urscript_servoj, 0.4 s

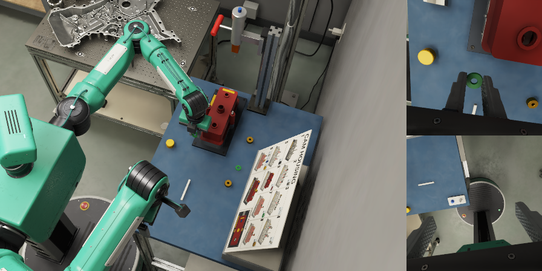R joints 127 15 -80 77 -57 114 -107, 501 -18 523, 0 0 -100, 0 -100 0, 110. L joints 79 85 -78 122 90 -91 127, 437 441 129, -1 -1 -100, 100 0 -1, 21. Torso joints 626. Base. Camera 747 -351 1672, -16 45 -88, 94 34 1
servoj([2.2086, 0.2594, -1.3975, 1.3503, -0.9948, 1.9909, -1.8690]) # right
rq_move(0) # right
servoj([1.3824, 1.4781, -1.3635, 2.1236, 1.5735, -1.5939, 2.2155]) # left
rq_move(206) # left
set_torso([0.626])
set_base([0.000, 0.000, 0.0000])

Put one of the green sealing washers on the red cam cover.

servoj([2.2063, 0.2625, -1.3980, 1.3573, -0.9951, 1.9876, -1.8666]) # right
servoj([1.4364, 1.4368, -1.3442, 1.8522, 1.5759, -1.6584, 1.9782]) # left
rq_move(255) # left
set_torso([0.629])
set_base([0.000, 0.000, 0.0003])
